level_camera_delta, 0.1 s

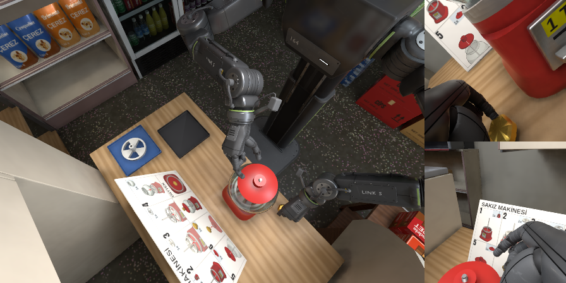R 92 488 146, 47 76 -45, -69 0 -73, 35, tips 13 7 105, 13 72 106, 5 37 63, -9 34 56, -18 33 50. L 259 782 67, 0 100 0, 76 0 64, 17, tips 12 -19 104, 12 -59 105, 6 -37 53, -8 -35 47, -18 -35 43. Base. Camera 1667, -1 92 40, 100 1 0

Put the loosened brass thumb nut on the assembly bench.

R500500500500500500499t500500500i500499500m500500500r500500500l499500500 L500500500500500500484t502482495i504519494m500500500r500500500l500499499 B500500500
